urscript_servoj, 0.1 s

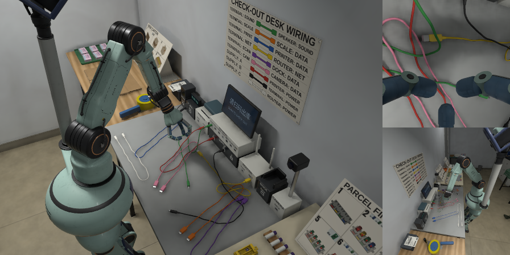R joints -30 33 124 114 -36 23, 423 100 125, 30 -41 -86, -44 -86 26, 24, tips 0 -20 133, 17 10 133, -18 10 133. Torso joints 322. Base. Camera -78 -919 1112, 36 68 -63, 88 -47 0
servoj([-0.5220, 0.5673, 2.1567, 1.9914, -0.6313, 0.4012])
rq_move(212)
set_thumb([0.000, -0.020, 0.133])
set_index([0.017, 0.010, 0.133])
set_middle([-0.018, 0.010, 0.133])
set_torso([0.322])
set_base([0.000, 0.000, 0.0000])

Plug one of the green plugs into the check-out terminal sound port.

servoj([-0.5338, 0.5688, 2.1532, 2.1088, -0.6831, 0.4519])
set_index([0.018, 0.010, 0.133])
